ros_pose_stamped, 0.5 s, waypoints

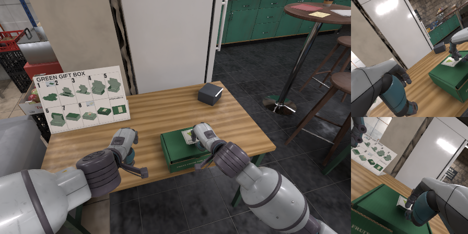R 622 -36 891, 46 0 -89, 89 0 46, 5, tips 21 44 152, 30 69 154, 6 71 153. L 596 233 958, 33 -8 -94, -91 23 -34, 57, tips 21 -19 153, 30 -97 155, 6 -97 154. Base. Camera 159 186 1505, 71 -20 -68, -28 -96 -1
right_pose: {position: {x: 0.6221, y: -0.0365, z: 0.8905}, orientation: {x: 0.688, y: 0.686, z: 0.168, w: 0.168}}
right_gripper: {position: 0.0054}
right_thumb: {thumb_x: 0.0208, thumb_y: 0.0439, thumb_z: 0.1522}
right_index: {index_x: 0.0301, index_y: 0.0685, index_z: 0.1539}
right_middle: {middle_x: 0.0061, middle_y: 0.0708, middle_z: 0.1531}
left_pose: {position: {x: 0.5959, y: 0.2326, z: 0.9577}, orientation: {x: -0.606, y: 0.776, z: -0.135, w: 0.107}}
left_gripper: {position: 0.0574}
left_thumb: {thumb_x: 0.0213, thumb_y: -0.0191, thumb_z: 0.1532}
left_index: {index_x: 0.0298, index_y: -0.0967, index_z: 0.1547}
left_middle: {middle_x: 0.0059, middle_y: -0.0972, middle_z: 0.1544}
base: {forward: 0.0000, left: 0.0000, turn_left: 0.000}

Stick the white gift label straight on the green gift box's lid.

right_pose: {position: {x: 0.6259, y: -0.0364, z: 0.8843}, orientation: {x: 0.707, y: 0.706, z: 0.033, w: 0.033}}
right_gripper: {position: 0.0411}
right_thumb: {thumb_x: 0.0220, thumb_y: 0.0218, thumb_z: 0.1527}
right_index: {index_x: 0.0302, index_y: 0.0836, index_z: 0.1540}
right_middle: {middle_x: 0.0061, middle_y: 0.0838, middle_z: 0.1541}
left_pose: {position: {x: 0.5964, y: 0.2329, z: 0.9580}, orientation: {x: -0.606, y: 0.776, z: -0.136, w: 0.107}}
left_gripper: {position: 0.0576}
left_thumb: {thumb_x: 0.0210, thumb_y: -0.0191, thumb_z: 0.1532}
left_index: {index_x: 0.0298, index_y: -0.0972, index_z: 0.1547}
left_middle: {middle_x: 0.0056, middle_y: -0.0981, middle_z: 0.1547}
base: {forward: 0.0002, left: 0.0001, turn_left: 0.000}
